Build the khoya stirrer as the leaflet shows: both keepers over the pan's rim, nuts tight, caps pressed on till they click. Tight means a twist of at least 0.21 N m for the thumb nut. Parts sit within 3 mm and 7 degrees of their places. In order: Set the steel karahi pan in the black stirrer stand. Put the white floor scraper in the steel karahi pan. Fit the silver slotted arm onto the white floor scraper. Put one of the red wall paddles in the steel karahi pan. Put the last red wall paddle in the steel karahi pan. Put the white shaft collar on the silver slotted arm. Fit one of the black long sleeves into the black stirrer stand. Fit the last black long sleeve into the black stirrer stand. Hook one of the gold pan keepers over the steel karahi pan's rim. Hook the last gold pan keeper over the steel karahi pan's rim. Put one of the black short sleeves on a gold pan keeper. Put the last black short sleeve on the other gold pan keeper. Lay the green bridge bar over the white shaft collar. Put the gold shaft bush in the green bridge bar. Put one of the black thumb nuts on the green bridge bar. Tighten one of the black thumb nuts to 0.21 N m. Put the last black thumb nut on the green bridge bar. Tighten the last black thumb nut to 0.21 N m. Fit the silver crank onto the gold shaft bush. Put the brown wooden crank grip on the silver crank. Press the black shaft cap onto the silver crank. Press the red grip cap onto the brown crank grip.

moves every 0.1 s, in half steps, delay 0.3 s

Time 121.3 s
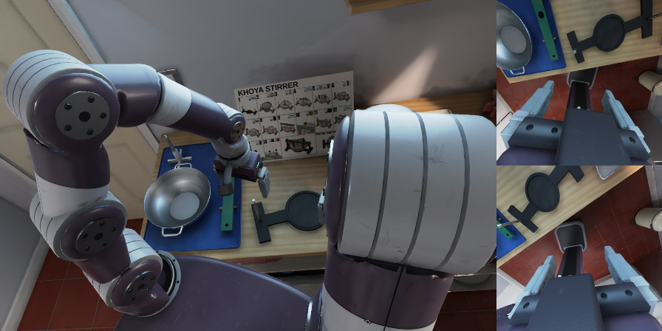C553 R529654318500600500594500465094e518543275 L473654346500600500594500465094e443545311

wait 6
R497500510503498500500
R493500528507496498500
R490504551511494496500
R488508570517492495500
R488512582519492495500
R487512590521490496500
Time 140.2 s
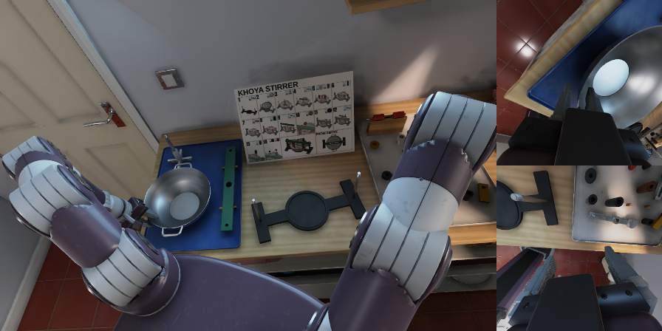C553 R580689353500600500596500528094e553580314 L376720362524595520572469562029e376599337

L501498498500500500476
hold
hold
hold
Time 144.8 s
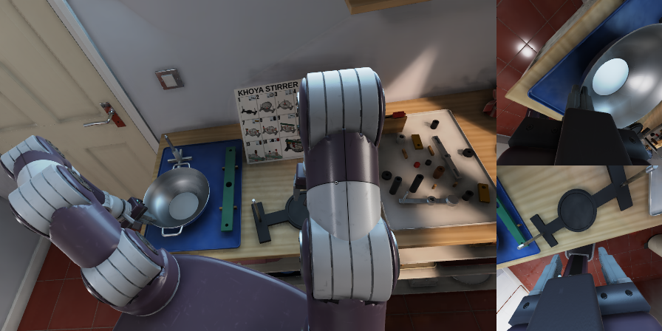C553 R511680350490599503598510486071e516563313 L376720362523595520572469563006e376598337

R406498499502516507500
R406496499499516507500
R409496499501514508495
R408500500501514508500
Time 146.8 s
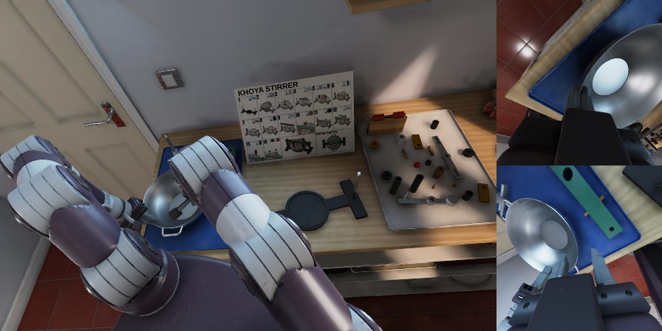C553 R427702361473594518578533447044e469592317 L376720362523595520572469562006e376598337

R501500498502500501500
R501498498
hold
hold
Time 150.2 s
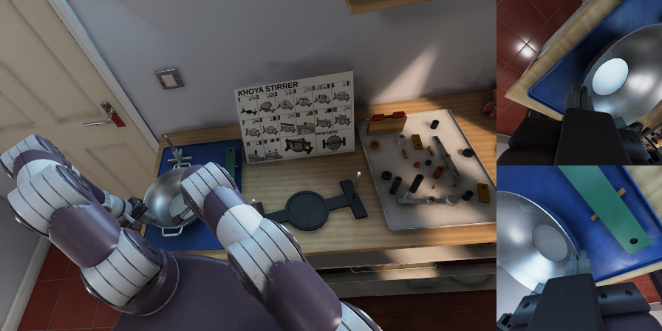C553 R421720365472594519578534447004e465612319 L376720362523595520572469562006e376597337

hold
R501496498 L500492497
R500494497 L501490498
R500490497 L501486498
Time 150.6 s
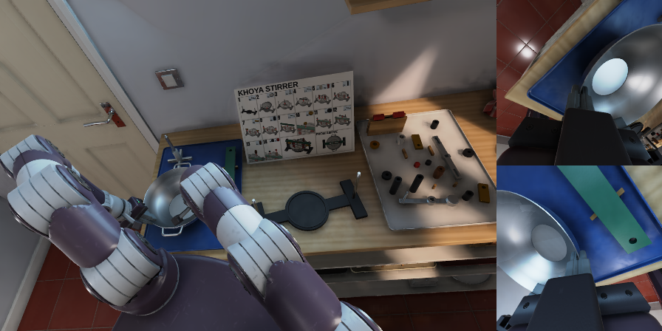C553 R421720365473594519578533447004e464612319 L376719362523595521572469562006e376597337

R501484498 L501482498
R501480498 L501478496
R500478497 L501476496
R501476498 L501474496
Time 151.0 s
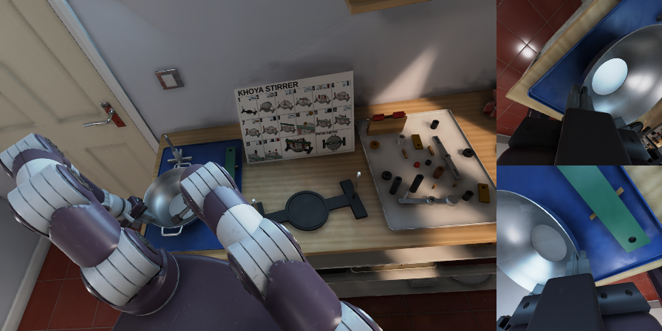C553 R421719365473595518578532447004e465611319 L376718362523595520573469561006e377596337

R501476498 L501474498
R500480497 L500478497
R500482497 L500482497
R498486499 L500486497
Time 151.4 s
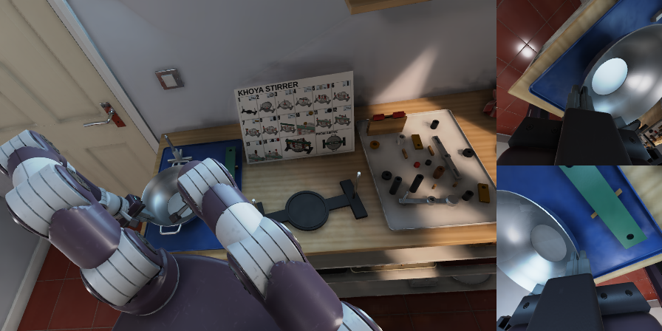C553 R421715365473595518579532447003e465608319 L377715362523595520572469562006e377593336

L498488499
R500492500
hold
hold
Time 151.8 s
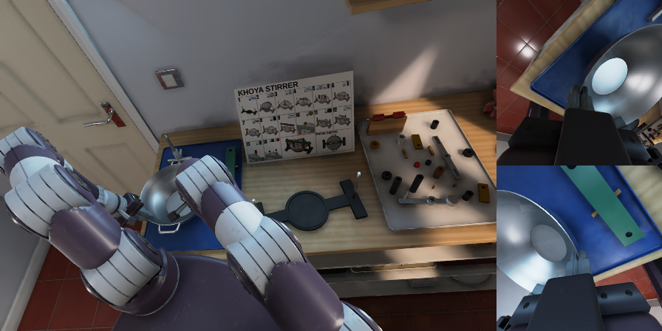C553 R421713365473595518579532447003e465606319 L377712362523595520573469561006e378591336

R501488498 L500486497
R501480498 L501478496
R501466498 L501466496
R501454498 L501454496
R501440498 L500440497
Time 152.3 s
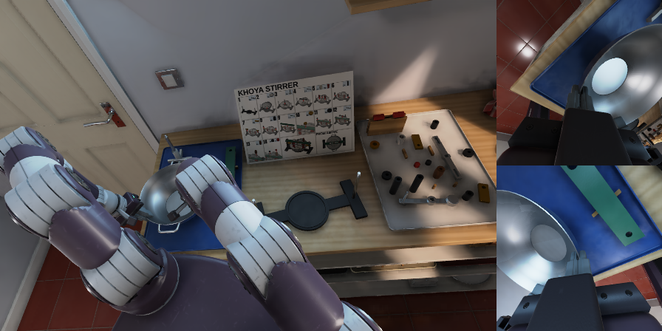C553 R421712365473595518579532447003e465605319 L377712362523595520573469562006e378590336

R502432497 L501430496
R504426495 L502424497
R502422497 L502420497
R501420496 L502420497
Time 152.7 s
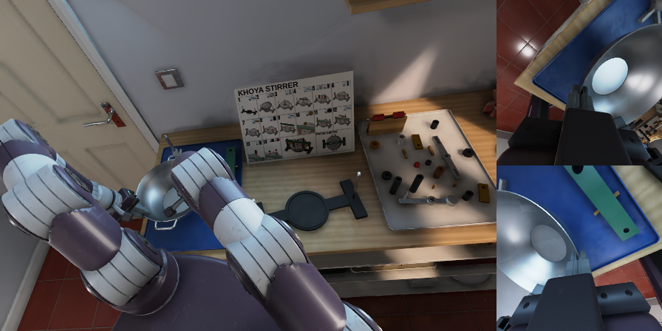C553 R421704365473595518579532447003e466598317 L377703362524595520572469562006e380582334

R501420496 L504424495
R505424494 L507430495
R513424493 L515434494
R529436492499500507500 L529444492
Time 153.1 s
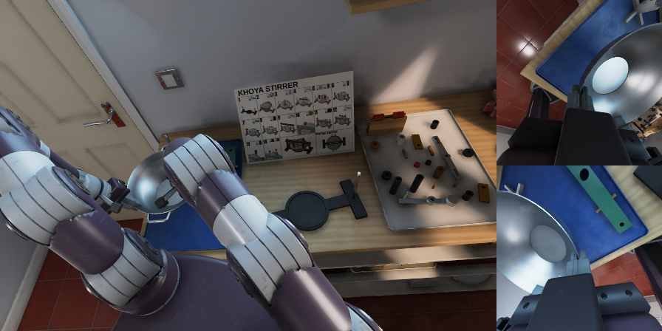C553 R422689364474595519579532448003e468586314 L377688361524595519573469562006e385569329

R546450493499498507500 L546454491505496497500
R567468492499498504500 L567468490504496498500
R583480492500498503500 L583480489504494498500
R593490490501496506500 L594488485
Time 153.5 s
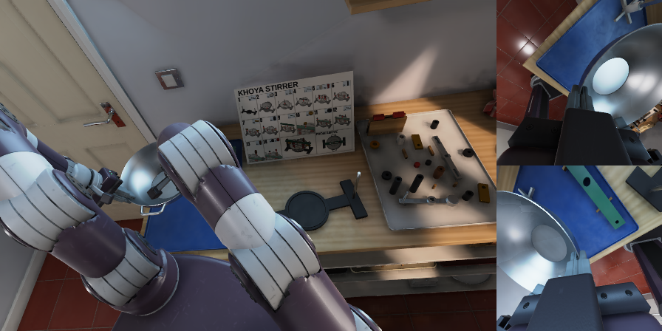C553 R425675364474595519579532448004e473575310 L381675360524595519572469562006e391559324

R598494489502496504500 L599490482504494495500e552480490
R600494490502496501500 L600492480
R599496492502496501500 L599492479501496496500
R599498492 L599494479501496496500
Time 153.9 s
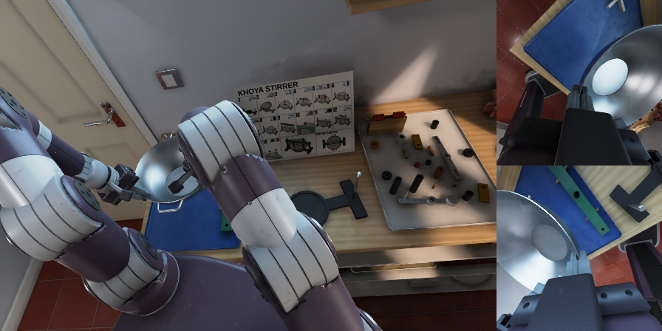C553 R441671362472594517580533450004e483567310 L397671358522595521570469564006e403554320

R602496494504498501500 L600494480502496494500
R602496491504498501500 L600494480502496494500
R599496492504498501500 L599492479
R599496492504498501500 L596492479502498494500
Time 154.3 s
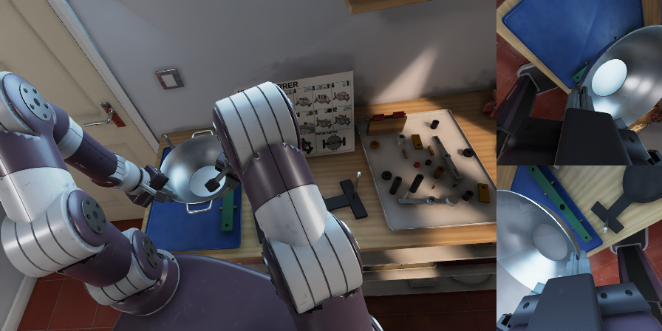C553 R463671361471594515582533453004e495563310 L418671355521595523567469567006e415552317

R597496493504496501500 L596492479501496493500
R599496492 L597492481499496494500
R600496493504498501500 L599492482501496496500
R600496493504496501500 L599494482502496494500
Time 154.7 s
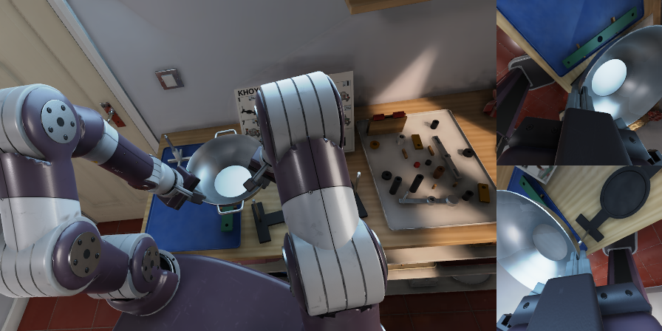C553 R484671359470594514583533456004e507561310 L440671352520595524565469569006e426552311

R599496492 L597494481501496493500
R597496491504498501500 L596492482499496494500
R599496492504496501500 L595492484499496494500
R595500494 L591494486502494494500
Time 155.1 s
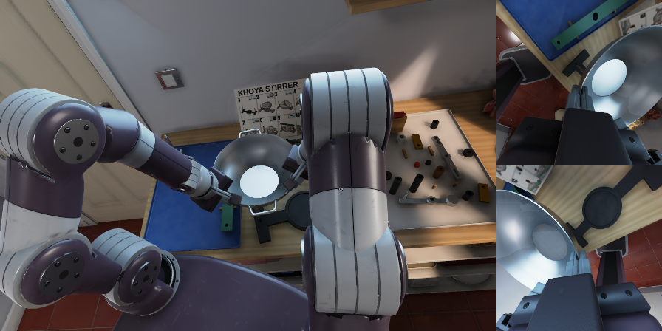C553 R505671358469594513585533459004e519561309 L461671348519595525562469572006e436553308

R586506495504496501500 L582500487
R569516497 L566510488499496494500
R552526498506498499500 L549522490499496494500
R533538501 L530536491
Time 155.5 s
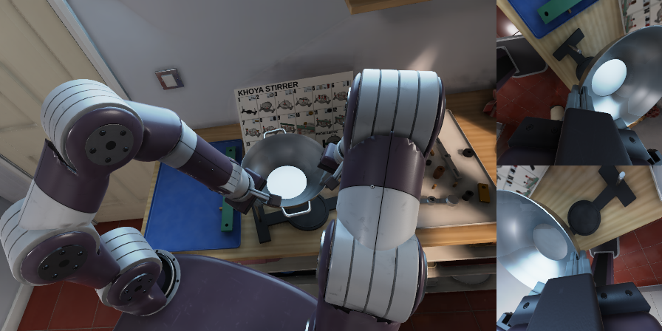C553 R525672356468594512586534461004e530562308 L482672346519595525560469573006e448555310

R516550500 L513546493
R503558500 L501552496
R500564500 L495556496
R499564502 L496560499
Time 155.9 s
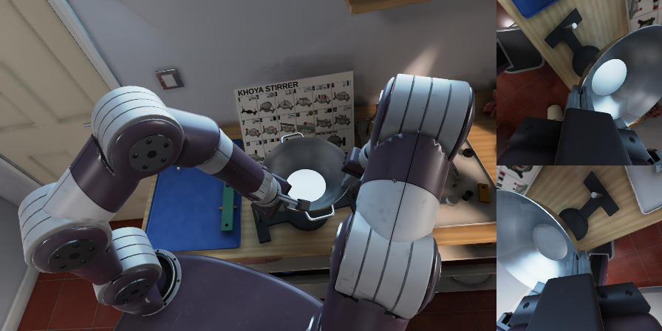C553 R537678355468594511587533463004e538568311 L494678344519595525559469575006e457561311

R497564500 L496564499
R496562499 L497560498
R494558498 L497554495
R494550498 L498544496
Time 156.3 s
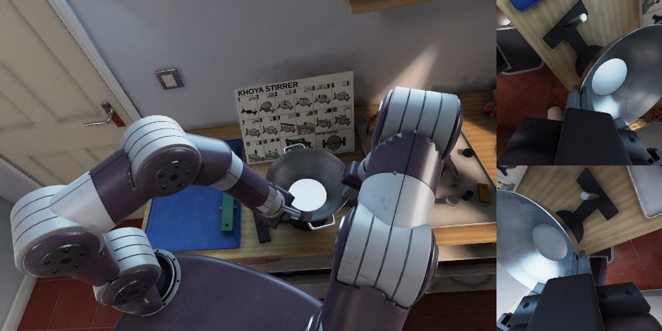C553 R538692355469594511587533463004e541578316 L495692344519595525559469574006e458575312

R496540499 L497534498
R497526500e514520521 L498522499
R499514502 L500512500
hold
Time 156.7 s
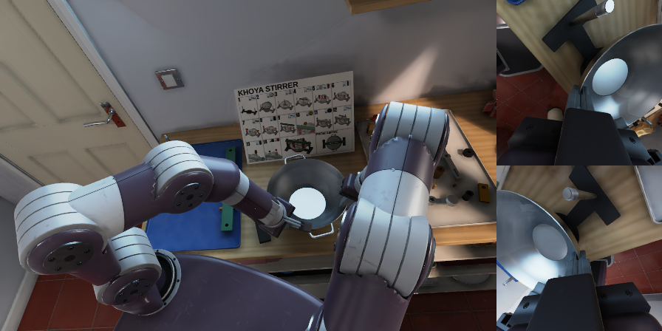C553 R538706355469594512587533464004e543588320 L495706343519595524559469575006e458588312

hold
R497494500 L498492499
hold
hold
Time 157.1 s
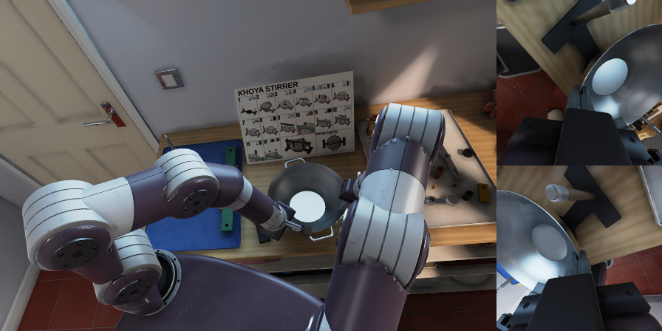C553 R538710355469594512587533464004e544591323 L495710343519595524559469575006e459592312

R499498502 L500496500
hold
R499502502 L498500499
R499506502 L498502499
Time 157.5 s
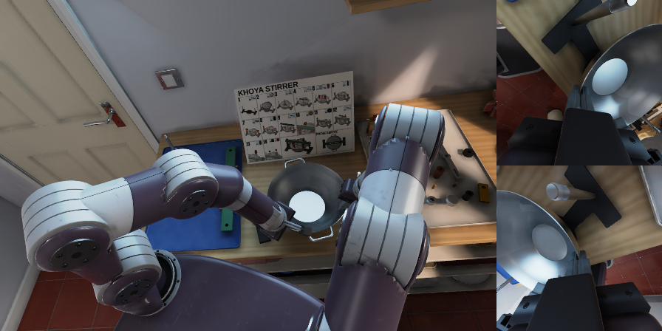C553 R538710355469594512587533464004e544591323 L495710343519595524559469575006e459592312

R500512503 L498508499
R500514503 L500510500
R502512504 L500508500e499518502
R500508503 L498506499e499516502
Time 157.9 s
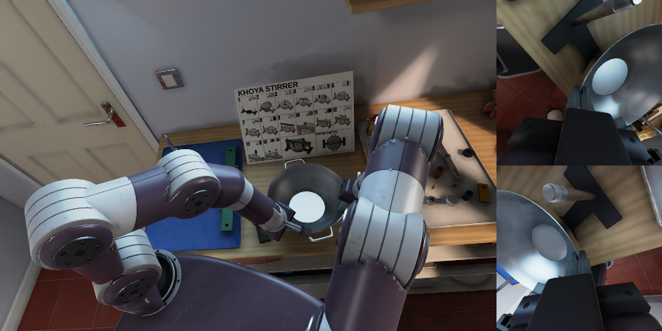C553 R538712355469594512587533464004e544593324 L495711343519595524559469575006e459593313

R499506502 L498506499e496516499
R499504502 L497504498e497508500
R497502500 L498502496502498497500e503504502
R499502502 L500500497e502504501
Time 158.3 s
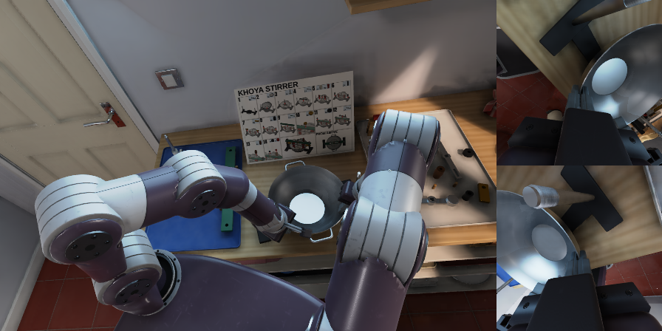C553 R538715356469594511587533464004e545596325 L495715344519595525559469575006e461596314

R500502500 L498500499e497506500
R500502500 L500500500e496506499
L500500497e493506497
R498502499 Le491506495
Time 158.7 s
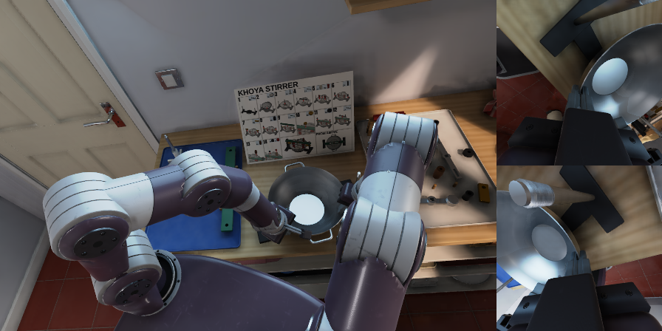C553 R538717356469594512588533465004e545598325 L495717344519595525559469575006e463597315

Le491504495
Le491504495
Le491506495
Le489506494
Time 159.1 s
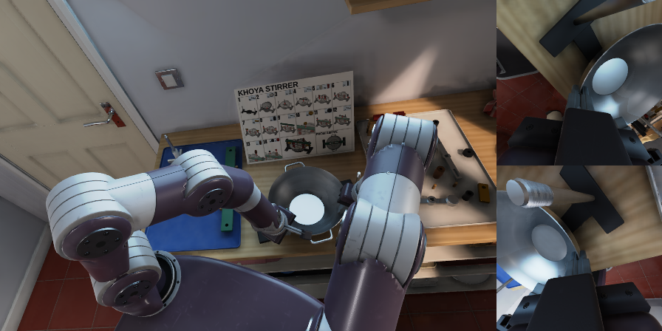C553 R538717356470594513588533465004e545598325 L495717344519595525559468575006e464597316

Le489506494
Le489506494
hold
hold
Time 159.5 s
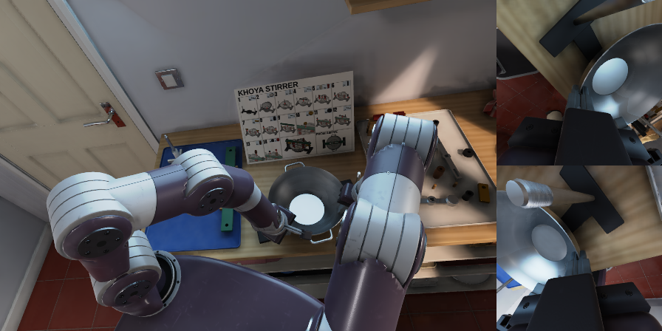C553 R538717356470594513588533465004e545598325 L495717344519595525559468575006e464597316

R498502499500502503509 L498500499501498496508
hold
R498506499502502504515 L498504499499500502514
R498506499502502504508 L498502499498500503506
R498502499502502504518 L500496500499500502503
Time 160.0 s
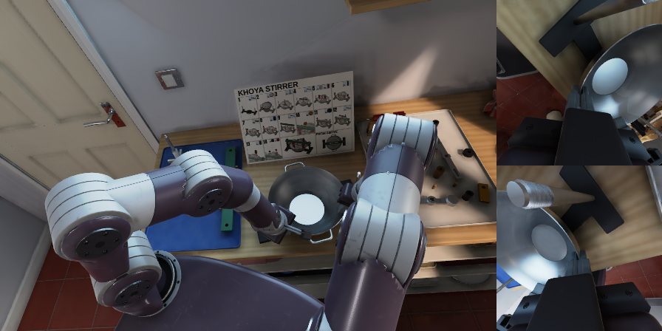C553 R538717356470595512588533465004e545598325 L495717344520595525558468575006e463597316

R500490497 L497490498
R501484493500500500515 L495484493500500500517
R503474493 L495472491
R508464493500500500504 L492464488500500500520
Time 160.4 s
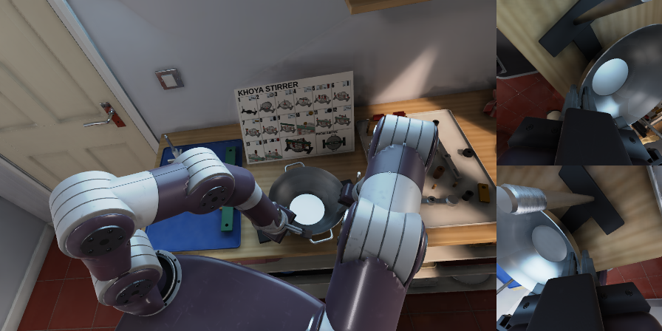C553 R538718356469594513587534464023e545599325 L495717344519595524559469575013e464597316

R513454493 L490454487
R515450491500498500507 L486446486500502500505
R514446488498494496500 L480436489498506503500
R513444487498490493510 L474430494497512507505
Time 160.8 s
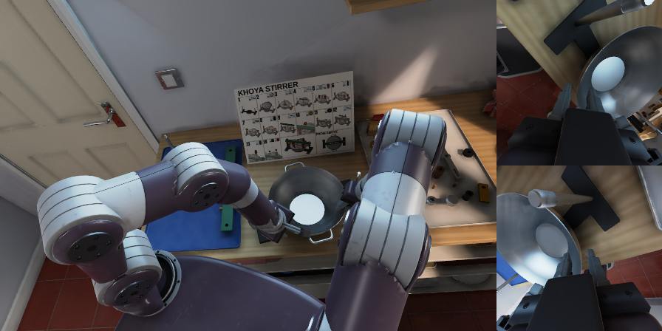C553 R540712355469594513587534464032e546595323 L494711342519595524559469575033e463592315

R512440489497484490500 L470424499497518510500
R513438487496478486511 L468422502496522512505
R511436486494476485500 L464426507494524513500
R510436485494476485508 L459434513494524513504
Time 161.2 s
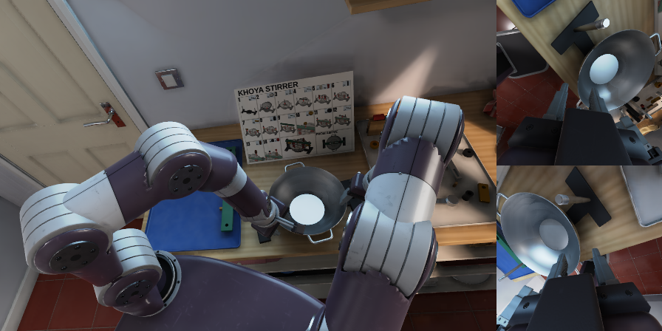C553 R543700353471595511590531469049e546585319 L490697340518596522564472571043e460578314

R510442485497474485500 L449446518497522513500
R510450485497472485506 L440460524498520512500
R510458487497472488500 L430476533501518511500
R509466489497470490504 L419490543501516511500
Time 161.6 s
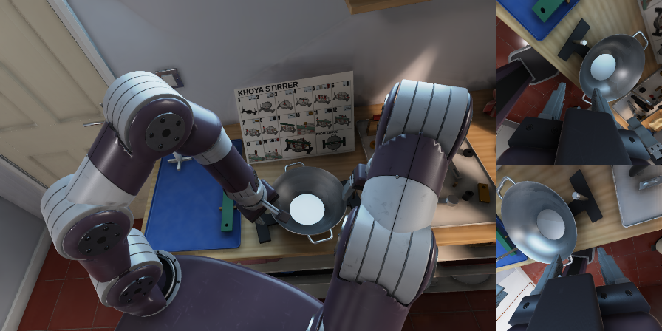C553 R546687350480598505597520484068e542573314 L482681343513598516578480560052e459560318

R507476491499472492500 L420498546503514510500
R508482493501474493500 L425498545504514511506
R508486493501474496504e498492496 L433498539504512511504e466500524
R508488493501478496500 L443496533504510508500
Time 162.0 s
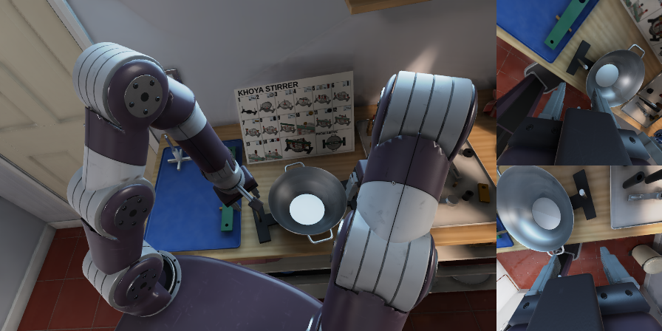C553 R548679348488599500599512505078e538566310 L467676351509599515586485549052e452552325

R509490492501480496500 L442494531502512507500
R508486493501480496504e497494495 L443490533502512507500e464498513
R508488493501476496500 L435494540504512508500
R509486492502472494504 L420494549504516511503
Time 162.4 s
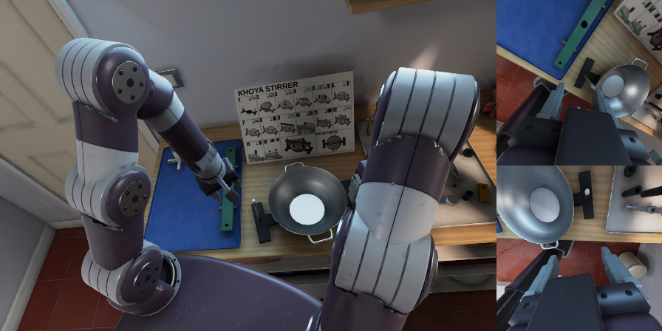C553 R550676347492600499597508522082e537564309 L454675359505599516591489541056e444552330

R511482493502470494500e496488492 L418488552503516510500e452504513
R512484494501470493503 L420490552503516510500
R512488492499474494500 L414488554503518510500
R509484495501480496500 L415484555504516508500
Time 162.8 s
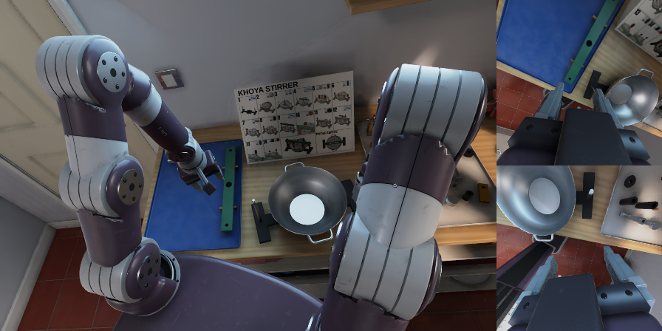C553 R553673346495600500591504541090e537562307 L441674367501598518595493531059e436552335

R505492494501486496500 L439494538505510507500
R502494497501490498500 L473496517502502504505
R502496497 L493496505
R502498497500500500500 L500494500502500501497
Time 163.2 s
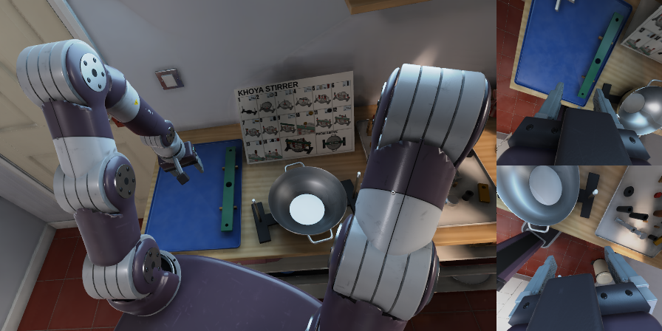C553 R555671345499600500583501556093e536560305 L424673378498598520598498519059e426554337

hold
R500498497
hold
hold
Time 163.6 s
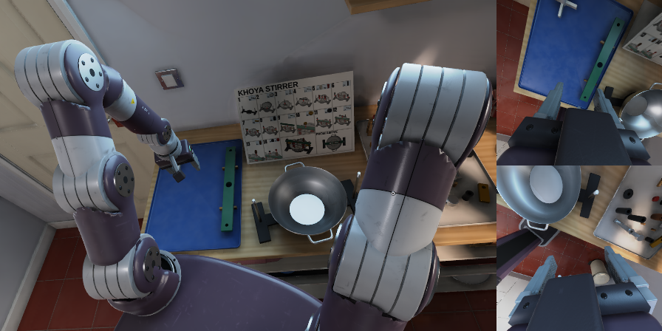C553 R555670345500600500581500559093e536559304 L423673379497598521598499520061e425554337

hold
hold
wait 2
R497498498
hold
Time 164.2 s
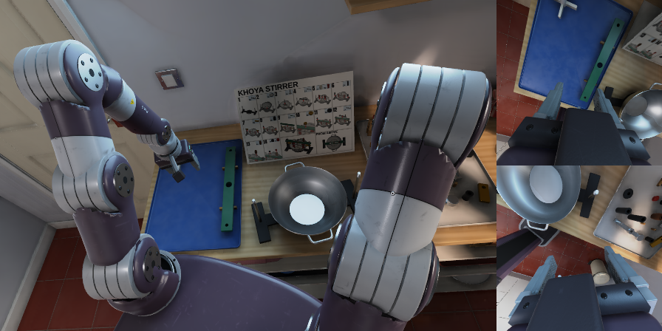C553 R555670345500600500581500559093e536559304 L423673379497598521598499520061e425554337

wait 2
L498498499
L498498503
L496498512504500501500
L492496527509500502500
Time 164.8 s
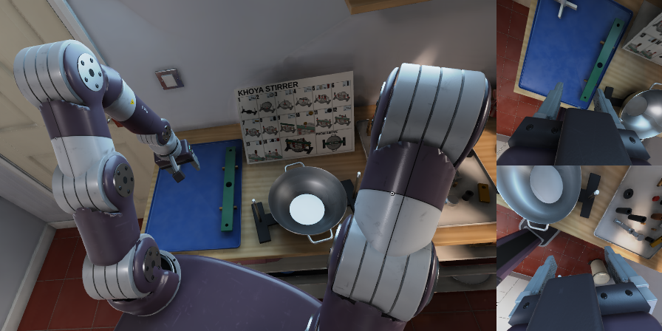C553 R555670345500600500581500559093e536559304 L423673379497598521598499520061e425554337

L489494540512500502500
L487492551514502501500
L486488563518502499500
L487486571521502499500
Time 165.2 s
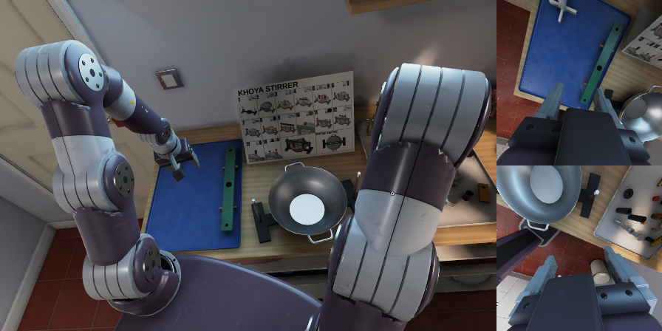C553 R555670345500600500581500559093e536559304 L422673383496597523598499520061e424555338

L489484578524504496500
L490482579525506494500
L493480579522508492500
L494482575517510491500
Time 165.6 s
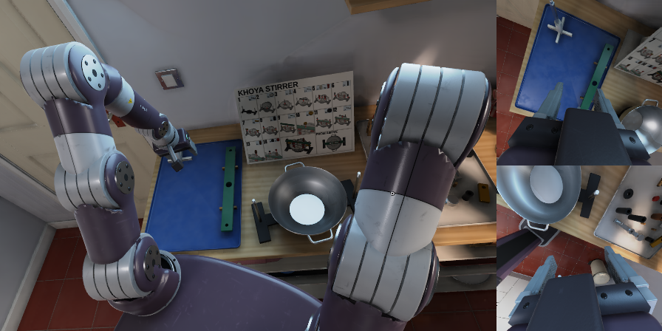C553 R555670345500600500581500559093e536559304 L419672396497594535598497519061e422557341

L496484569513512487500
L495488557508512486500
L492494545504512488500
L485500534499510492500
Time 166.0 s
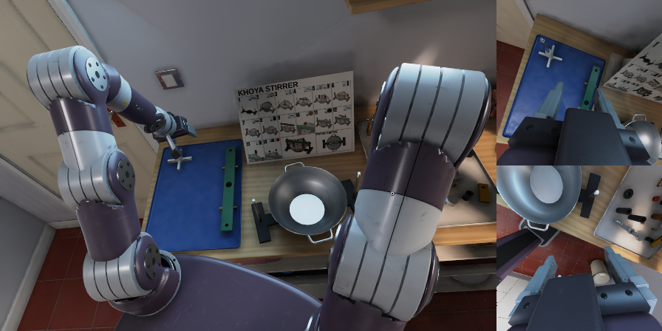C553 R555670345500600500581500559093e536559304 L418669412503587549599490512061e419561345

L480506522494508495500
L470512512488506498500
L460516502485504503500
L451518494484502508500
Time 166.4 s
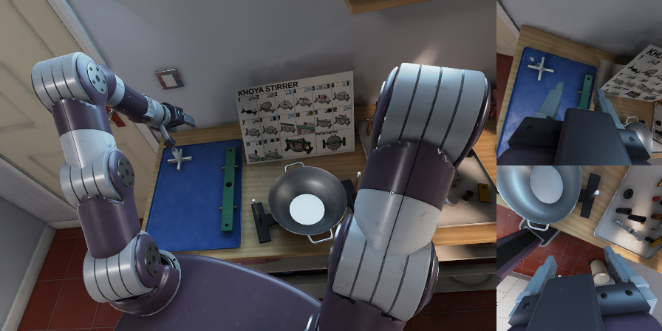C553 R555670345500600500581500559093e536559304 L416668423515585550598481503061e415566349

L445518492484500510500
L442516489483496512500
L442514487483494515500
L443510488488494516500
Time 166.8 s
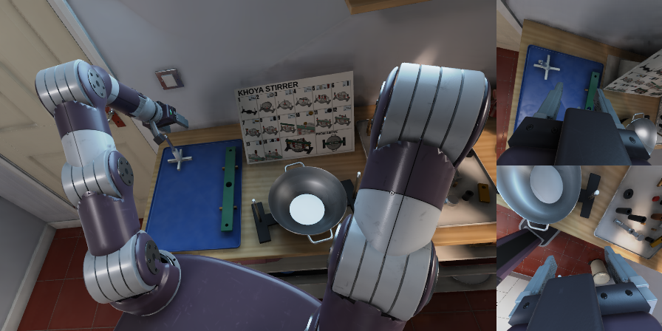C553 R555670345500600500581500559093e536559304 L408672425515590541598482502061e410571353

L449508490490494515500
L459504490492494514500
L469500493494496511500
L484498495498498506500
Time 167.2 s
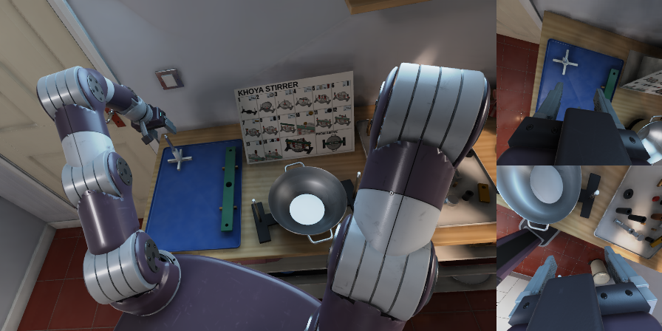C553 R555670345500600500581500559093e536559304 L395676423505595530599492507061e406575354

L495498496500498503500
hold
hold
hold
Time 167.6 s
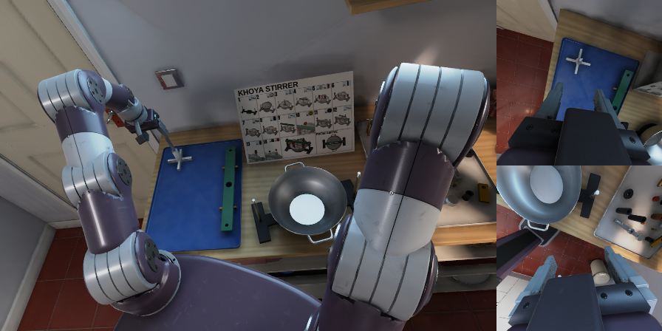C553 R555670345500600500581500559093e536559304 L388677422498597526600499510061e405577355

hold
hold
hold
L502496497
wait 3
L498506503500502500503
L497516510500502500493
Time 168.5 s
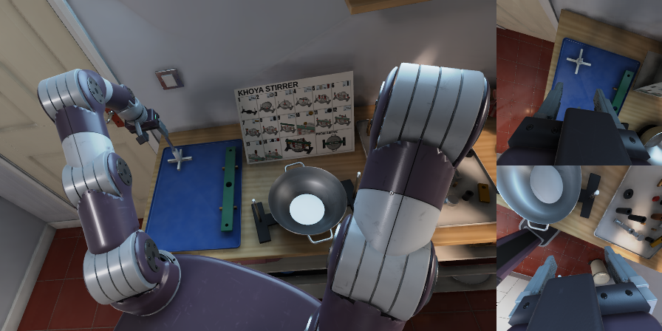C553 R555670345500600500581500559093e536559304 L388676422497597526599500510061e405576355

L497530523500502500500
R501500498 L495544535500504500484
L495556542500506500500
L495562545502506501494
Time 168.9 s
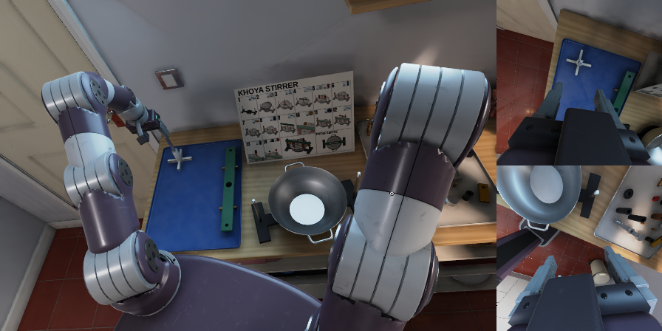C553 R555670345500600500581500559093e536559304 L388679424498597526600500509053e405579356

L496562537
L496554530503502500495
L497548520503502500500
L498544512502502501496
